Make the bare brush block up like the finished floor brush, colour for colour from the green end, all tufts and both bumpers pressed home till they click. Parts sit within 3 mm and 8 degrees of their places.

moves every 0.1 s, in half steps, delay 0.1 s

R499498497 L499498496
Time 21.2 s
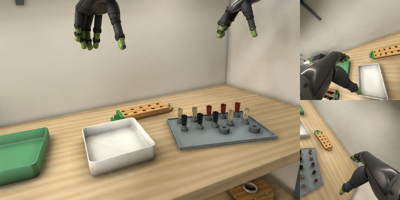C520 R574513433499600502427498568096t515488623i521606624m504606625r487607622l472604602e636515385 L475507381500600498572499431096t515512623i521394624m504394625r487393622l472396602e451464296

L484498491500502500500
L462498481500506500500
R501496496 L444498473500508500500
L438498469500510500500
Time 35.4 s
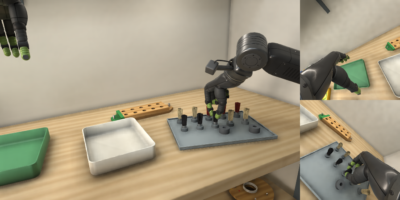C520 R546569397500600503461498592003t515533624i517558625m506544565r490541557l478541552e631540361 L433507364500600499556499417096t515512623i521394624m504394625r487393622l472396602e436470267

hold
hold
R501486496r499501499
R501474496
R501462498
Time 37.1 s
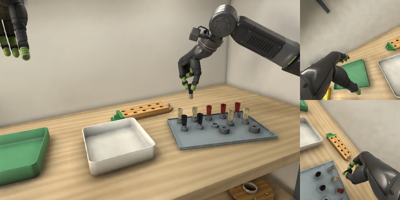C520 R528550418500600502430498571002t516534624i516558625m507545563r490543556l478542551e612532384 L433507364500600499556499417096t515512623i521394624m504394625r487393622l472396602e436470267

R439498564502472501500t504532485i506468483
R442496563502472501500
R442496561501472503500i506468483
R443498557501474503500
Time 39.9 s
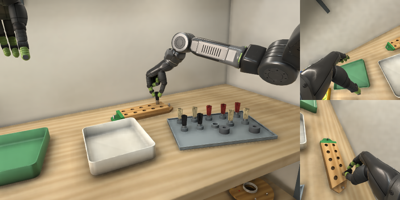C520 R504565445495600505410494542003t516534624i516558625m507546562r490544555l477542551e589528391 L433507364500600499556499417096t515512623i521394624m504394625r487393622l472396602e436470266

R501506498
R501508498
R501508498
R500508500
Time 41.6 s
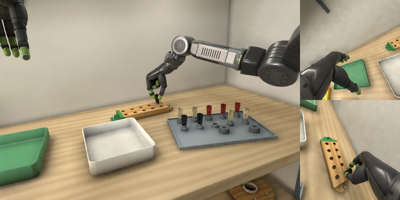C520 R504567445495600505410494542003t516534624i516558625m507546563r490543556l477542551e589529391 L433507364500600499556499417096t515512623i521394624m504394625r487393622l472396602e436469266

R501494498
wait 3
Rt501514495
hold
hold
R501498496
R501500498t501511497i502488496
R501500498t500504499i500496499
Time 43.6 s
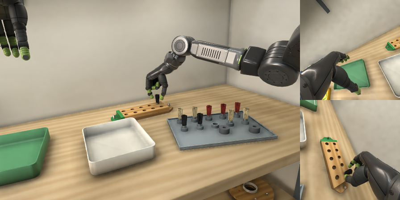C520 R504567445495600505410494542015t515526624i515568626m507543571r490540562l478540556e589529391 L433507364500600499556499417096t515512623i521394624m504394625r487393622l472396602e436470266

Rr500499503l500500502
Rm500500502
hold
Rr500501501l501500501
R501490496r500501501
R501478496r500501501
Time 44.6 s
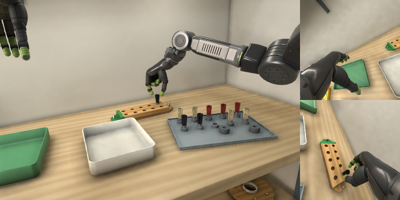C520 R505561445495600505410493542015t515526624i515568626m507543574r490540566l479539560e590527392 L433507364500600499556499417096t515512623i521394624m504394625r487393622l472396602e436469266

R544468462499500497500
R558482450
R567494444
R569500443498500499500
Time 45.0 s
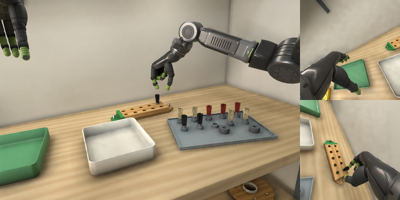C520 R513556437496600505410494542015t515526624i515568626m507543574r490540566l479539560e602528390 L433507364500600499556499417096t515512623i521394624m504394625r487393622l472396602e436469266

R569500445496500499500
R567500444
R565498441
R565498441499498497500
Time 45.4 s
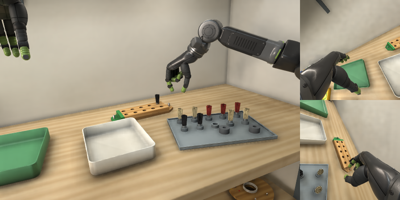C520 R527556426496600504410495543015t515526624i515568626m507543574r490540566l479539560e618529385 L433507364500600499556499417096t515512623i521394624m504394625r487393622l472396602e436470266

R565498441
R565498443497500497500
R565498441e571484464
R567494444
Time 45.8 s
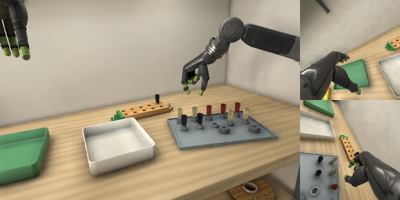C520 R539556415497600503409497542015t515526624i515568626m507543574r490540566l479539560e633525379 L433507364500600499556499417096t515512623i521394624m504394625r487393622l472396602e436470266

R566496446499500497500
R565496450
R558500452
R550500455
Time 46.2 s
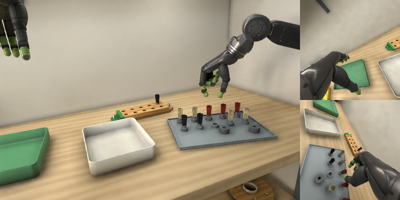C520 R552556405498600502409497542015t515526624i515568626m507543574r490540566l479539560e644522371 L433507364500600499556499417096t515512623i521394624m504394625r487393622l472396602e436470266

R503496499500500500500 L504496499 B500500500
hold
hold
hold
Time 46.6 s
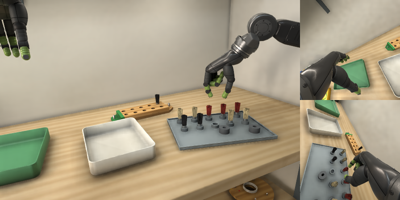C520 R552555405498600502409497542015t515526624i515568626m507543574r490540566l479539560e644522371 L433507364500600499556499417096t515512623i521394624m504394625r487393622l472396602e436470267

R499498497 L501498496
hold
Re486530485
R501498498e468558469
Re454574460
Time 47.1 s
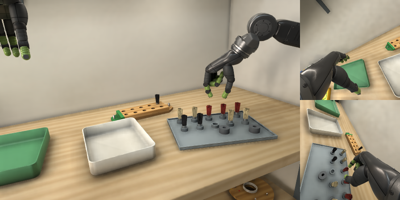C520 R552556405498600502409497542015t515526624i515568626m507543574r490540566l479539560e641528368 L433507364500600499556499417096t515512623i521394624m504394625r487393622l472396602e436470266

Re448570460
Re443566462
Re438562463
Re434556464
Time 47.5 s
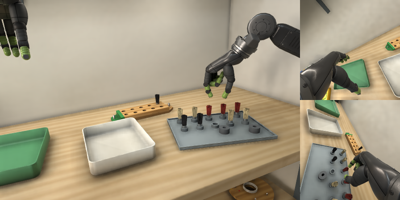C520 R552556405498600502409497542015t515526624i515568626m507543574r490540566l479539560e631541361 L433507364500600499556499417096t515512623i521394624m504394625r487393622l472396602e436470266

Re437548469
hold
hold
hold
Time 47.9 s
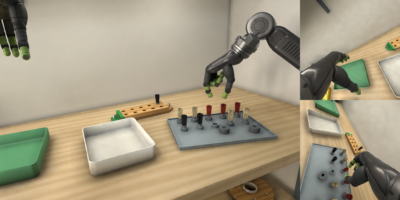C520 R552556405498600502409497542015t515526624i515568626m507543574r490540566l479539560e623547357 L433507364500600499556499417096t515512623i521394624m504394625r487393622l472396602e436470266

hold
R509498492500512500500
R518498485500526500500
R525498481500536500500e498516453
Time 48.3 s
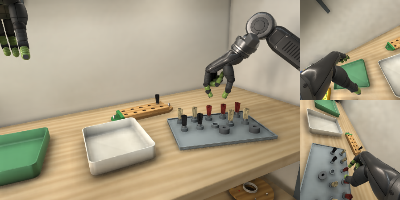C520 R553556405498600502411497546015t515526624i515568626m507543574r490540566l479539560e623547354 L433507364500600499556499417096t515512623i521394624m504394625r487393622l472396602e436470266

R526498479500538500500
R526500479500538500500
R526504479500540500500
R523512482501540498500
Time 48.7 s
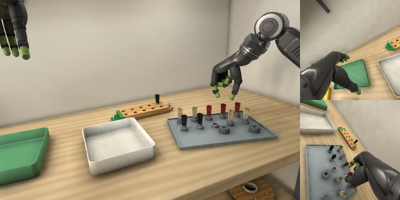C520 R557556401498600503426497567015t515526624i515568626m507543574r490540566l479539560e622550345 L433507364500600499556499417096t515512623i521394624m504394625r487393622l472396602e436469266

R517520487501538498500
R509526490501534498500
R504528493500530500500
R501526496500518500500
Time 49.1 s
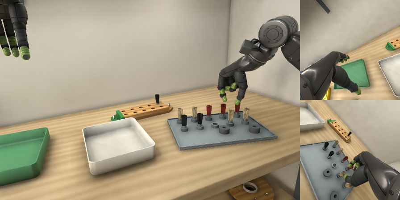C520 R559560399500600503445497584015t515526624i515568626m507543574r490540566l479539560e620553336 L433507364500600499556499417096t515512623i521394624m504394625r487393622l472396602e436469266

R501522498
hold
hold
hold
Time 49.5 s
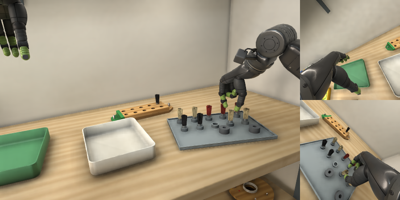C520 R559564398500600503450497586015t515526624i515568626m507543574r490540566l479539560e620553333 L433507364500600499556499417096t515512623i521394624m504394625r487393622l472396602e436469266

R498512499
R498524499
R498526499
R498518499
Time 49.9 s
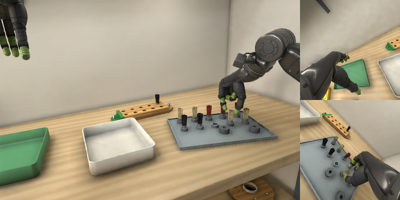C520 R559567399500600503450498586015t515526624i515568626m507543574r490540566l479539560e620553331 L433507364500600499556499417096t515512623i521394624m504394625r487393622l472396602e436469266

R498510499
hold
hold
Rt500502500i500496499
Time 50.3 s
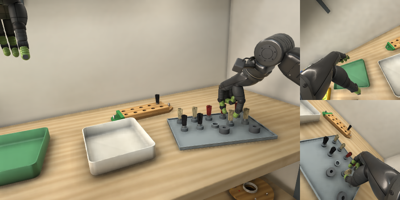C520 R559569399500600503450497586015t515526624i515568626m507543574r490540566l479539560e620553330 L433507364500600499556499417096t515512623i521394624m504394625r487393622l472396602e436469266

Rt500504500i500494500
Rt500504500
Rt500504500i500495500
Rt500503500i501494500
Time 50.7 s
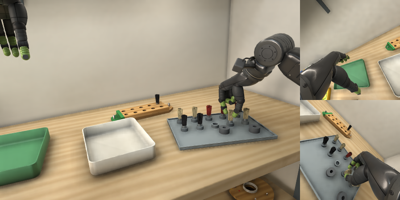C520 R559569399500600503450497586008t515530624i515562626m507543574r490540566l479539560e620553330 L433507364500600499556499417096t515512623i521394624m504394625r487393622l472396602e436469266

Rt500503500i501494500
Rt500501500
R500498500t500509497i501491496m500500499r500501499l500500499
Rt502519493i503482492m500500497r500500497l501500497
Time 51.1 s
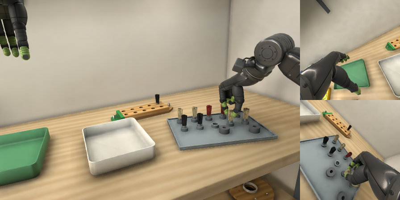C520 R559569399500600503450497586005t515531624i516557626m507543574r490540566l479539560e620553330 L433507364500600499556499417096t515512623i521394624m504394625r487393622l472396602e436469266

Rt503526490i505477489
Ri505477489m500500497r500500497l501501497
Rt503525490i505476488m500500497r500500497l501500497
Rt503526490i505475488m500500497r500500497l500500498
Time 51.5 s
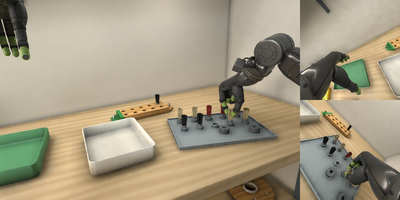C520 R559569399500600503450497586002t515533624i516557625m507543570r490540562l479539556e620553330 L433507364500600499556499417096t515512623i521394624m504394625r487393622l472396602e436469266

Rt503526489m500500497r500500497l500500498
Rt503527489i505474487m500500497r500500497l500500498
Ri505473487m500500497l500501498
R501492498t503528488i505472486m500500497r500501498l500501498
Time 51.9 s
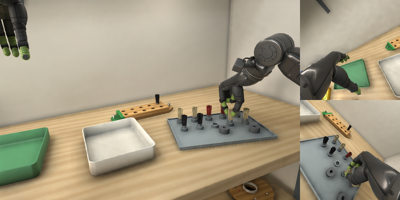C520 R559569399500600503450497586002t515533624i517557625m507544566r490540558l479540553e620553330 L433507364500600499556499417096t515512623i521394624m504394625r487393622l472396602e436469266

R501482498t504529487i505472485m500500497
R502468501i505471485m500501498l500501499
R502456501t504530487i505471484r499501499l500501499
R500444500500498500500i506470484
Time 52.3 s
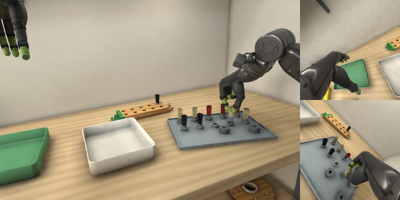C520 R559564399500600503450497586002t515533623i517557625m507544563r490541557l478541552e620553333 L433507364500600499556499417096t515512623i521394624m504394625r487393622l472396602e436469266

R500436500500494500500t505531486i506470483r500501499l500501499
R489436509500488500500t505532485i506469483r500502499
R469446526500482500500
R447464540498478499500
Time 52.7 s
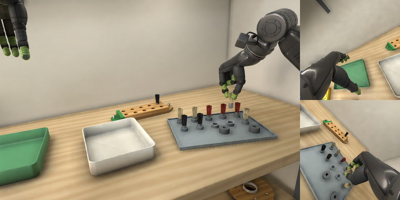C520 R557552401499600503444497583002t515534623i516557625m507545563r490543556l478542551e616552346 L433507364500600499556499417096t515512623i521394624m504394625r487393622l472396602e436469266

R432482547498478499500
R427494550500478500500
R427498550502476501500
R429498549502476501500e451486553
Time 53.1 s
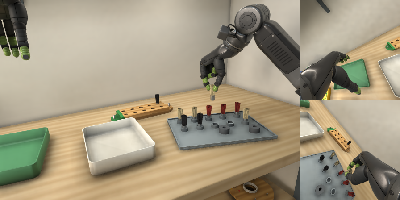C520 R544550410500600502432498573002t515534623i516557625m507545563r490543556l478542551e608550361 L433507364500600499556499417096t515512623i521394624m504394625r487393622l472396602e436469266

R429498549500476500500
R429498550499478502500
R428498554501478503500 L501498498
R428498554501478503500
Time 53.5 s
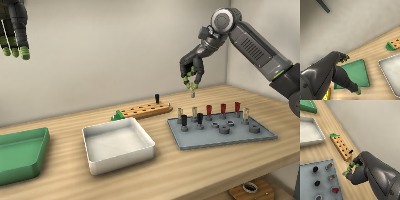C520 R530550421499600502421499562002t515534623i516557625m507545563r490543556l478542551e598546371 L433507364500600499556499417096t515512623i521394624m504394625r487393622l472396602e436469266

R426496554502476501500
R426494552502476501500
R429496549502478501500
R436504542501482503500
